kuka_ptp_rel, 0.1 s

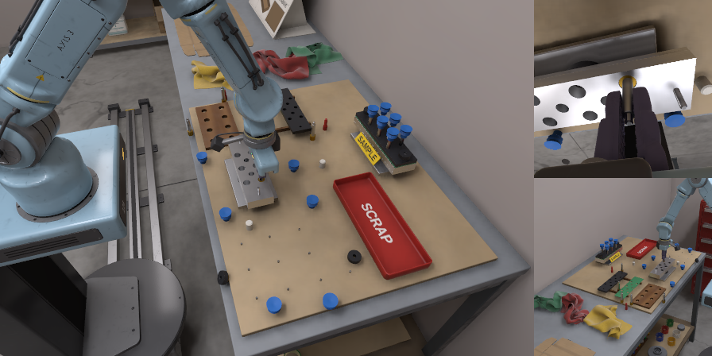R joints 16 40 12 118 -26 28 4, 503 -50 95, 0 0 -100, 1 -100 0, 8. Torso joints 530. Base. Camera 368 -617 683, 18 66 -73, 96 -27 -2

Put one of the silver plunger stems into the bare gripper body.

GRIP(22.5)
